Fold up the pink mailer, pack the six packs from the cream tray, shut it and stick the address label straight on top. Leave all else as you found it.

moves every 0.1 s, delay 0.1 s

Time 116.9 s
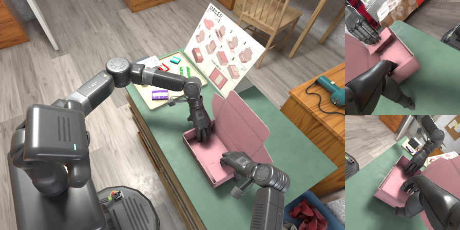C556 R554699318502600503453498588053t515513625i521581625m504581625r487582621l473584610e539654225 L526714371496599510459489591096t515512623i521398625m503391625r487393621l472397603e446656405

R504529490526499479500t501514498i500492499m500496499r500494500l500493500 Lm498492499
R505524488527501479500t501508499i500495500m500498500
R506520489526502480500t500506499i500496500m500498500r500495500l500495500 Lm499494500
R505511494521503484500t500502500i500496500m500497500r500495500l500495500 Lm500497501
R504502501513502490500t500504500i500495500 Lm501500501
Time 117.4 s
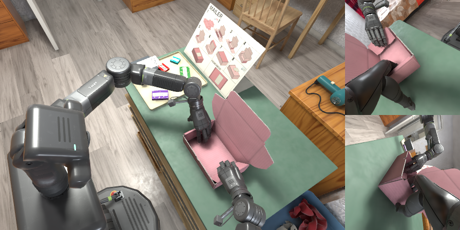C556 R556711316534583543449478583040t515523624i521578625m504578625r487576621l473578610e530666204 L526714371496599510459489591096t515512623i521397625m502386624r487393621l472397603e446656405

R503498504507501494500t500505500i500494500m500497500 Lm501504502
R502500503t500506499i500493499m500497500r500498500l500498500 Lm501506502
Rt500508498i500492499m500496500r500497500l500497500 Lm502509503
R500501501t500509498i500492499m500496500r500497500 Lm502510503
Rt501510498i500492499m500497500r500497500l500497500 Lm502512503
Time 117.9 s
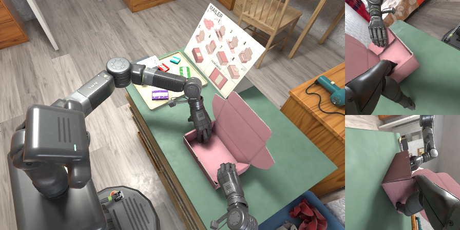C556 R558712317543573553448472581033t516526624i521574625m504574625r487571621l473573610e528670201 L527714371496599510459489590096t515512623i521397625m502384623r487393621l472397603e447656405

Rt501511498i500491499m500497500 Lm502513503
Rt501513497i499491498m500497499r500498500 Lm502514504
Rt501514496i499490498m500496499l499498500 Lm503515504
Rt502515496i499489498m500495499r500498500 Lm502516504
Rt502515496i500488498 Lm502516503
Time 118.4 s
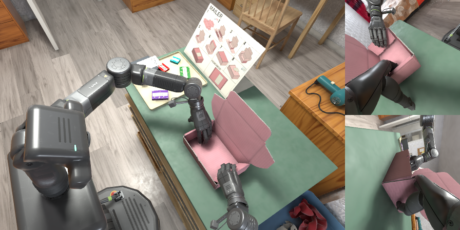C556 R558712317543574552448473581027t515529623i521572625m504570625r487567621l473569610e528670201 L527714370496599510459489590096t515512623i521397625m503388624r487393621l472397603e447656405

Rt503517496m500495499l500499500 Lm502517503
Rt503518494i499488497r501498499l500498500 Lm502518503
Rt503519494i499487497m500494498r501497499 Lm502518503
R499499501501500500500t503517495 Lm502518503
Rt503512497i499491498m500496499r500499500
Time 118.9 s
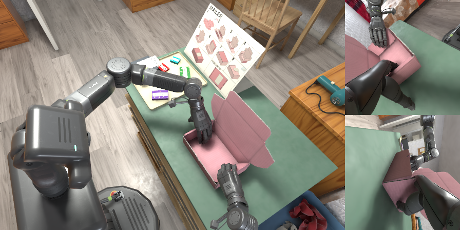C556 R558712317543574552448473581024t515530623i521570625m504569625r488566621l472567610e528670201 L527714370497599510459490590096t515512623i521397625m504391624r487393621l472397603e447656405

Rt502508498i499494499m500498499 Lm501517503
R500501501502499500500t502507498
R502505502505498503500t502508498i500494499
R504510502508497504500
R504514501m500498500
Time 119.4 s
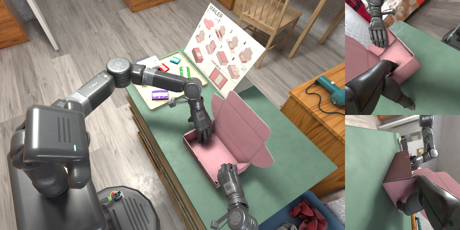C556 R558712318541573555448470580025t515529623i521570625m504568625r488566621l472566610e527672201 L527713370497599510459490591096t515512623i521397625m505397626r487393621l472397603e447656405

R502518500500499499500t502509498i500493498 Lm501510502
R501521502495499497500e504499505 Lm501509502
R501522502493499495500 Lm501507502
R501522502493498495500 Lm501506502
R500521502495498495500 Lm501505501
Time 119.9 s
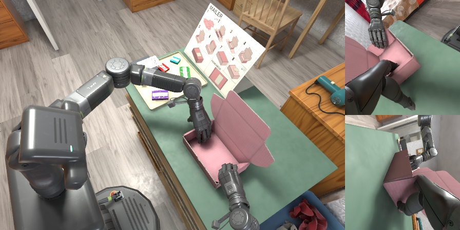C556 R559713318541574553448471580022t514530623i521567625m504568625r488566621l472566610e528671203 L526713370497599510459489590096t515512623i521397625m504399626r487393621l472397603e447656405

Lm501504501
R500520502 Lm502503501
Lm502502502
Lm501501502
Rt503507499 Lm501500501
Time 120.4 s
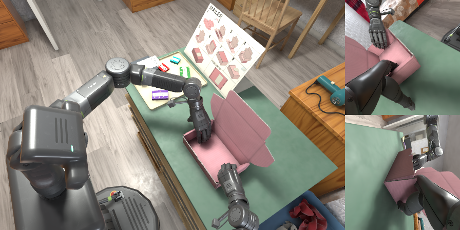C556 R559714318543576549447477582019t513531623i521564624m504567625r488565621l472566610e530669204 L526713370497599510459489590096t515512623i521397625m504398626r487393621l472397603e447656405

Lm501500501
Lm501499501
hold
Lm501499501
Lm501498501
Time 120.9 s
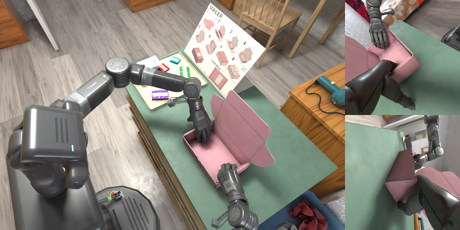C556 R559714318543576549447477582020t513530623i521563624m504567625r488565621l472566610e530669204 L526713371497599510458489590096t515512623i521396625m504397626r487393621l472397603e447656405

R501513501t504517495i499494499m500497499r500498500
R503508501503496499500t506530487i499487496m500493497r500497499 Lm501497501
R504502501504496499500t506535484i499485495m500492497r500496499
R503497501505497499500i499485495m500493498r500497499l500499500 Lm500496501
R502495501505497500500t506536482i499484494m500494498r500497500l500497500
R500496501506497500500t506538481i500484494m500493498l500496500 Lm499496501
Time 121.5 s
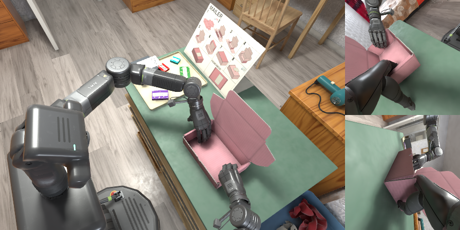C556 R559714318542576550446477581014t514532623i521560624m504562623r488562620l472566610e529670204 L526713371496599510459489590096t515512623i521396625m505395625r487393621l472397603e447656405

R499496500506498500500t506539480i500485494m500493498r500497500l500495500 Lm498496501
R498496499507498501500t505540480r500497499
Ri499489496m501494499r500496499l501495499 Lm497496500
Rt504539479l501494498
R498500501 Lm497495500
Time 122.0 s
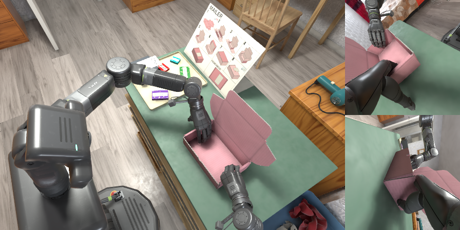C556 R561713317540574554446471579005t515535623i520554622m504557623r488560621l472564610e528672202 L526713371496599510459489591096t515512623i521396625m505395626r487393621l472397603e446656405

R498506501502499499500r501496499
R498511500501499499500l500495499
R498516500499499498500
R498518501498499497500m500495497r500495498e500504503 Lm498495500
R498518501t506538479i500486493m500494496r500496499e500504503
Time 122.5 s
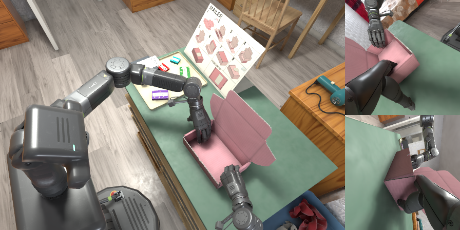C556 R561713317541574553446473580004t514535623i520554623m505556624r488560621l472564610e528672203 L526713371496599510459489591096t515512623i521396625m504394625r487393621l472397603e447656405

R498518501500498498500
Rm500493497
R497519501500499498500
hold
hold
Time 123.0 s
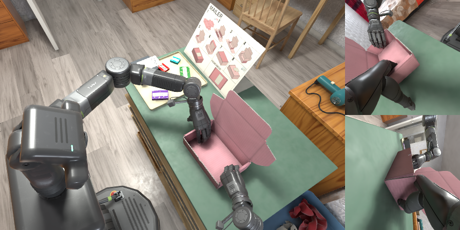C556 R561713317541575552445475580004t515536623i523553623m505557623r488559621l472563610e529671204 L526713371496599510459489591096t515512623i521396625m503394625r487393621l472397603e447656405

R500509501498498497500 L499486499e502487500
R502501502497496496500 L497464498m499494500e499476502
R503499502498497496500 L495447498502499501500m501499500e494470504
R500499501 L490448498501495500500m501503500e488473506
R491500500501501499500 L487458500499481498500m501504500e477479511
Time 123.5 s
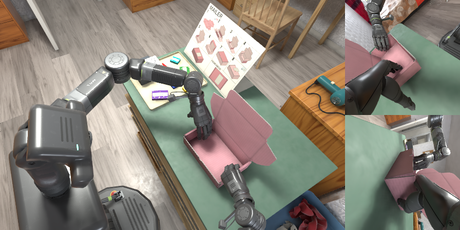C556 R562713318541576550442480579004t516537623i524555623m505557623r488559621l472561609e530669205 L525702370494599512459487590096t515512623i521396625m503389625r487393621l472397603e446649406

R484500500501502499500t503533483i496487494m500494497 L485470501497467496500m501503500e467483515
R481500501501503499500t504537480i496484493m500493497r500496499 L484479503496459495500e460485516
R481500502 L483482503495458495500e461485513
R482501502501502500500t505538479i499481491m500491496 L482483503495458495500e463485510
R484501501501503500500i500480490r501496499 L483484502495461495500e471487506
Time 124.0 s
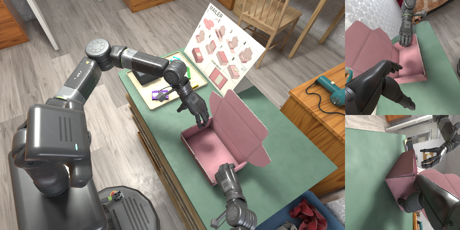C556 R555713318544575549444480580003t515538623i519556624m504557623r487558621l472560609e530667203 L518686371496600505418494556096t515512623i521396625m504393625r487393621l472397603e429639413

R489501501t504535482i498481492 L489489501497474497500e483491503
Rt503536480i495483492 L496495500498489499500
Rt503539478
Rt501534483i491488494m501494497l499498500
Rt501533484m501494498
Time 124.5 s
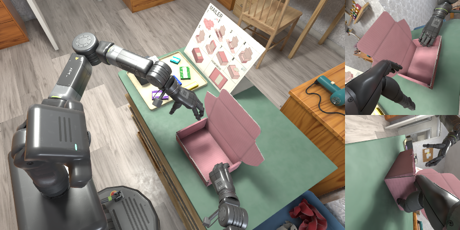C556 R551713319544575548446480582003t517536624i529554624m504556623r488558621l473561609e530665202 L514682371500600500402500522096t515512623i521396625m504393625r487393621l472397603e421635415

R499500500t502536481i492485492m500493497l500498500
Rt504538478i496481490m500491495r500495498l501497499 L499500500
Rl502496499 L498501500
R500500500m501490496l502497499
Ri501480490l501498500 L498500500
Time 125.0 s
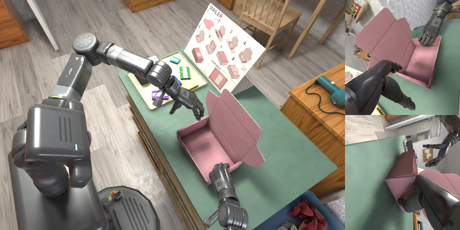C556 R551713319544576548446480582003t514538623i519556624m504557623r488558621l472560609e530665202 L514682371500600500402500522096t515512623i521396625m504393625r487393621l472397603e421635415

hold
hold
hold
B500504500
Rl499498499 B500516500
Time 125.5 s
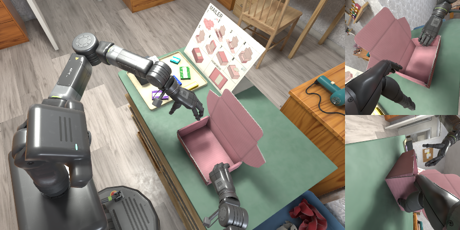C556 R551713319544576548446480582003t514538623i522555624m504557624r488558621l473560610e530665202 L513682372500600500402500522096t515512623i521396625m504393625r487393621l472397603e420635415

B500532500
B500546500
B500554500
B500555500
B500548500
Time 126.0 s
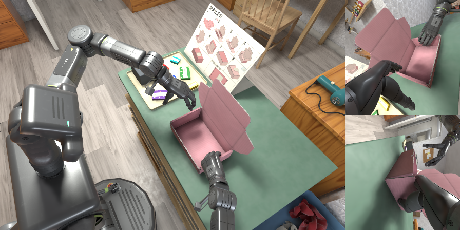C556 R543713334544576548446480581003t514538623i522555624m504557624r488558621l472560609e522665218 L505682387500600500402500522096t515512623i521396625m504393625r487393621l472397603e411635430

B500535500
B500518500
Rt505535482i498483492m500491496r500496499
Rt506537479i498481491m500490495
Rt506538479i497480490
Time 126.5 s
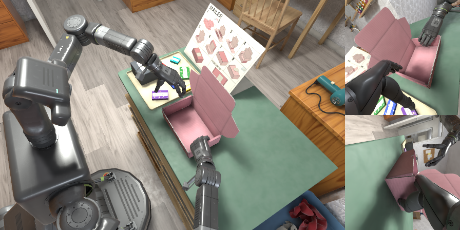C556 R535713348545576548446480582003t514538623i522555624m504557624r488558621l472560609e514665231 L497682401500600499402500522096t515512623i521396625m504393625r487393621l472397603e405635443

Rt505537479l501498500
Ri500478489
hold
hold
hold
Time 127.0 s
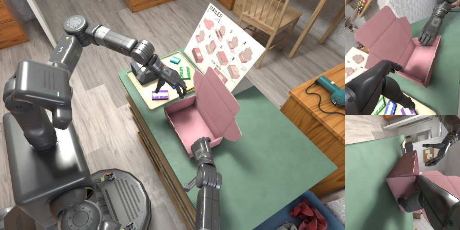C556 R535713347544576548446480582003t515538623i521556624m503556624r487557621l472558609e514665231 L497682400500600500402500522096t515512623i521396625m504393625r487393621l472397603e405635443

R499499501496500499500
R499499502493500499500t503529486i500483492m501493496l500499500
Rt501510497i500494498m500497499r500499500
Rt500499500i499500500m500501500r500501500l500501500
Ri497502500r500502500l500501500
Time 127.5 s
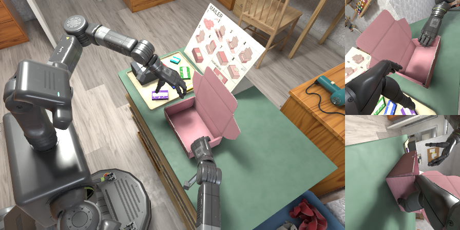C556 R535713347544579543446485583004t515537624i523556624m504556624r487557622l472558609e515664233 L498682400500600500402500522096t515512623i521396625m504393625r487393621l472397603e405635443

R499499500t500499499i499502500m500502500r500502500l500502500
R499499500500500499500t500499499i499503500m500503500r500503500l500503500
Rt500495500i500506500m500506500r500507500l500507500
Rt500488500i500512500m500512500r500510500l500512500
Rt500488501i501512501m500511501r500510500l499512500
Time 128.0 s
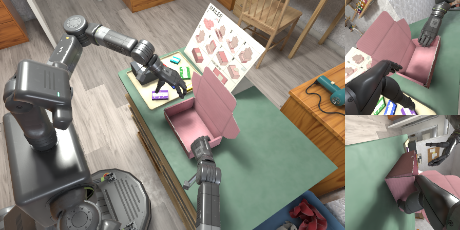C556 R535713347545578543446486583012t515533623i520561625m503561624r487561622l472563609e515663233 L498682400500600500402500522096t515512623i521396625m504393625r487393621l472397603e405635443

Ri500508501r500508500l500508500
hold
Rm501501500
R498496499
R494481495
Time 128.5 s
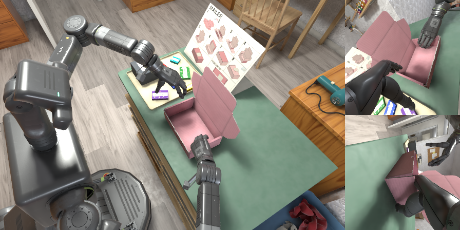C556 R535713347545578543446486583035t515521624i520572626m503571625r487573622l472574610e515663233 L498682400500600500402500522096t515512623i521396625m504393625r487393621l472397603e405635443

R490464490
R490455486
R493457482499502502500i501500500
R504462474494510512500e494478485
R516466465489519522500e495476489
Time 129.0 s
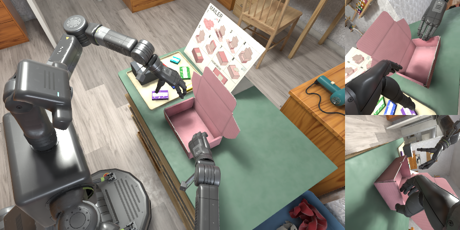C556 R532697342545579542447486583036t515521624i521572626m504572625r487573622l472575610e513657226 L497682400500600500402500522096t515512623i521396625m504393625r487393621l472397603e405635443

R525470459486525527500
R528473456485526528500
R529475454485526529500
R527477457486524527500
R517485473491515517500
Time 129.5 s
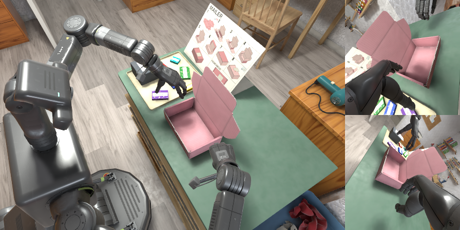C556 R542683320515598509489492599036t515521624i521572626m504572625r487573622l472575609e511648221 L498682400500600500402500522096t515512623i521396625m504393625r487393621l472397603e405635443

R507493490496506507500
R500499499498501501500
R499499501
hold
hold
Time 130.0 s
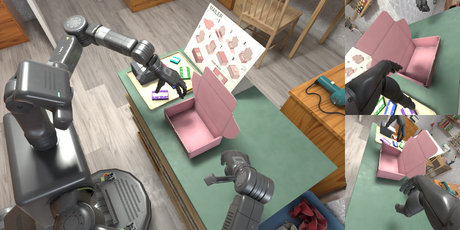C556 R546680313500600500504500600036t515521624i521572626m504572625r487573622l472575609e511646222 L498682400500600500402500522096t515512623i521396625m504393625r487393621l472397603e405635443

Li501498499r500508501l500501500
Li502498500m501500500r500533497l501520506
Lm502500500r501560474l505550498
Li502498499r502555449l507561470
Lr500530454l504540452
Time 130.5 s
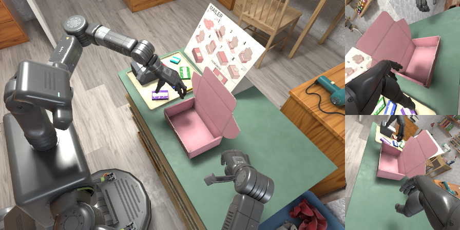C556 R546680313500600500503500600036t515521624i521572626m504572625r487573622l472575609e511646222 L498682400500600500402500522096t515512623i523395624m506393625r490444607l476435607e405635443

Lr501506472l501512463
Ll500499483
Lr500499496l501500497
Rt500499500i500502500m500501500 Lr500500498l501500498
Rt500492501i500510501m500506501r501494498l500499500 Ll501500498
Rt500481501i501522501m500517502r501481487l503485496
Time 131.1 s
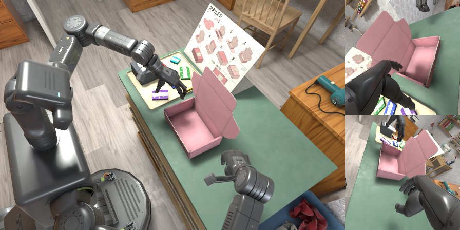C556 R546680313500600500503500600036t515521624i521573626m504572625r487573622l472575609e511646222 L498682400500600500402500522096t515512623i524394624m506393625r490460567l479462562e405635443

Rt500472499i502525500m501527501r502470467l506468480 Ll500500499
Rt501475497i502522497m502527499r502474453l506468462
Rr501489461l502482460
Rr501498479l501495474
Rt500498500i500502500l500500487
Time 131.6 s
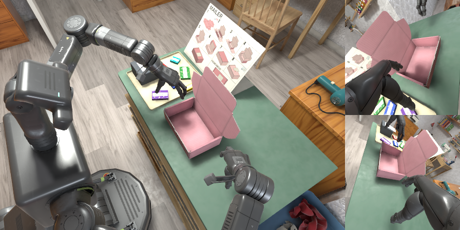C556 R546680313500600500503500600095t515492624i523602625m506602626r490540579l478539580e511646222 L498682400500600500402500522096t515512623i524394624m506393625r490460566l479461560e405635443

Ri500501500r500500498l501500495
Rl500501497
hold
L499499503t500498501i500506502m500503500
L502503525500497500500t500493501i500510501m500508500
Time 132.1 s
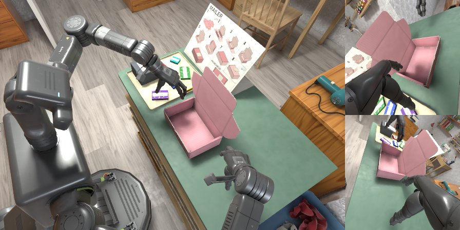C556 R546680313500600500503500600096t515488623i524606624m506606625r490540567l478539560e511646222 L498682400500600500402500522096t515512623i524394624m506393625r490460566l479461560e405635443

Rl501500500 L504507551500494500500t499489501i500508501m500512500
L504511566500492500500t499493501i500504500m500505500
L504512568500492500500t500495500i500503500m500505500e489509503
L506511565500493500500t500497500m500501500e496506501
L509510563501493499500t500500499i500501500
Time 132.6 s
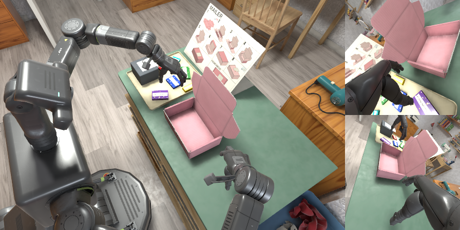C556 R546680313500600500503500600096t515488623i524606624m506606625r490540567l479539560e511646222 L500687423500600499401500513083t515502625i524405625m506403625r490460566l479461560e400639445

L516509562501492499500t500497500i500501500m500502500
L523510560501492500500t500501500i501500500
L531509553501493500500t500500501i501500500
L534512545501493500500t500501500i500499500
L527524532501495499500i499500500e539512488
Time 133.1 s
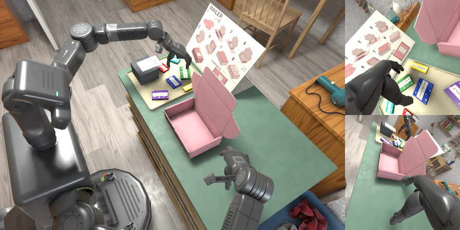C556 R546680313500600500503500600096t515488623i524606624m506606625r490540567l479539560e511646222 L508691452500600499400500501078t515500624i524406625m506406625r490460566l479461560e409644443

L517535521501497499500
L507529511
L502512503
hold
hold
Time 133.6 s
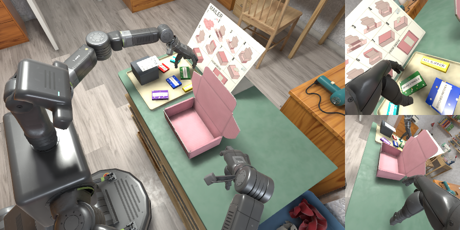C556 R546680313500600500503500600096t515488623i524606624m506606625r490540567l479539560e511646222 L518704466500600500400500495079t515500624i523406625m506406625r490460566l479461560e421650439

hold
hold
hold
L500498499
hold
hold
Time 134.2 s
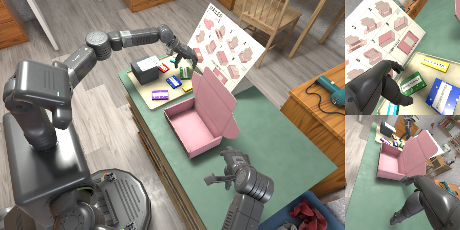C556 R546680313500600500503500600096t515488623i524606624m506606625r490540567l479539560e511646222 L518704465500600500400500495079t515500624i523406625m506406625r490460566l479461560e421650439

hold
L498510500
L498521500
L498526500
L499521499
L499513499
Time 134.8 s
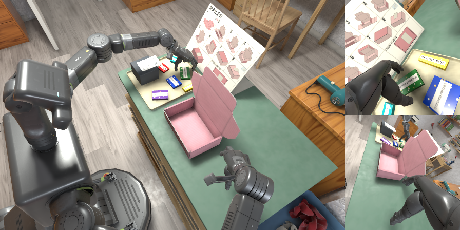C556 R546680313500600500503500600096t515488623i524606624m506606625r490540567l479539560e511646222 L518711465500600500400500495079t515500624i523406625m506406625r490460566l479461560e421653439

hold
L499498500500500500500
Lt500497500i500502500m500503500
Lt500491500i500508500m500508500
L499499499t500488500i500512500m500512500
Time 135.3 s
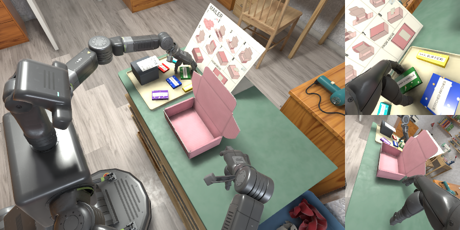C556 R546680313500600500503500600096t515488623i524606624m506606625r490540567l479539560e511646222 L518715465500600500400500495076t515499624i523408625m506408625r490460566l479461560e422655438

Lt500488500i500512500m500512500
Lt500489500i500511500m500511500
Lt500498500i500501500m500501500
Lt500493499i500502499m500502499r500499498l500499498
Lt501486498i500504499m500504498r500500497l501500497
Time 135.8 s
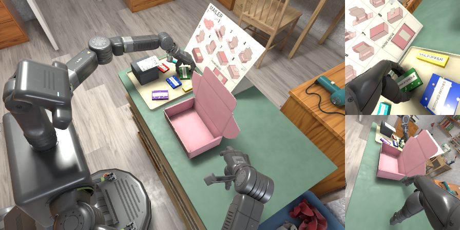C556 R546680313500600500503500600096t515488623i524606624m506606625r490540567l479539560e511646222 L518715465500600500400500495053t515488625i523420626m506420626r490460566l479461560e422655438

Lm500506499l501500497
Lt501486499i500508500m500509499r500500497l501499497
Li499509500r500500497l501499497
Lt500486498r500500497
Lr500500497l500500498
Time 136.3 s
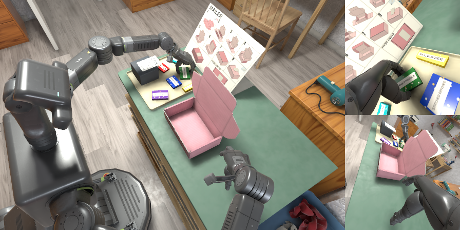C556 R546680313500600500503500600096t515488623i524606624m506606625r490540567l479539560e511646222 L518715465500600500400500495050t515486625i524421626m506421625r490460561l479460555e422655438

hold
L499487499t501485498i500507499r500499497l500500498
L500467497
L497452487500499500500e491473505
L492452471500498500500r500499499l500499499
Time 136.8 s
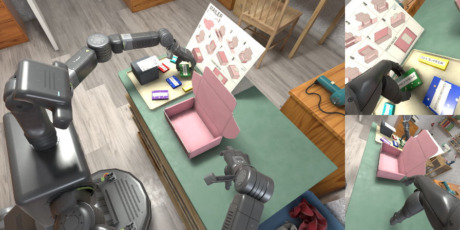C556 R546680313500600500503500600096t515488623i524606624m506606625r490540567l479539560e511646222 L518709465500600500400500495050t515486624i524421626m506421625r490459558l479460552e421653439

L485463458500496500500
L481477448500494500500
L477489442500493500500r500499499l500499499
L475494437499493500500e479485504
L474495434499493501500
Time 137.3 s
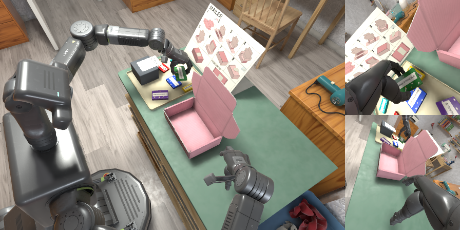C556 R546680313500600500503500600096t515488623i524606624m506606625r490540567l479539560e511646222 L509693441501600501401501486050t515486624i524421626m506421625r490458556l478458551e408641443

L473495433499493501500
L474495433499492501500
L477495434499492500500
L487496436500493500500e526490492
L499497440500494501500e539488487
